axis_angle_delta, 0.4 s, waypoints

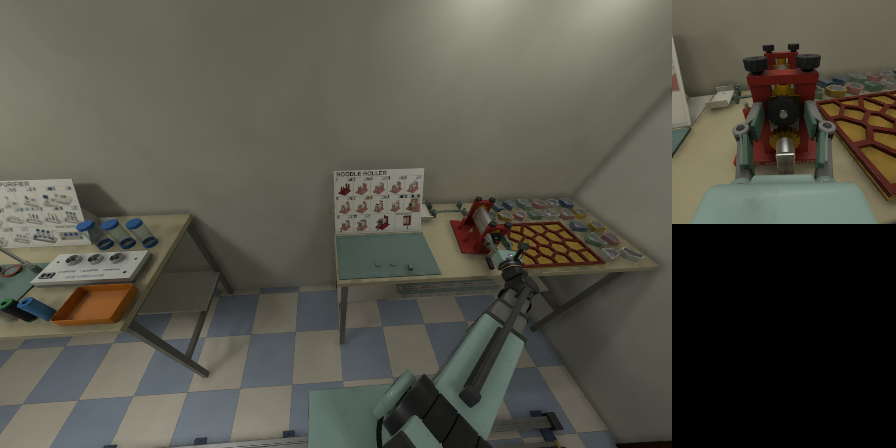R 615 -530 111, 98 -20 0, -20 -98 0, 52. Base. Camera 37 165 791, 72 -5 -69, -6 -100 0

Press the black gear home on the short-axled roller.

position: 0.0 0.1 0.0; gripper: 2.8
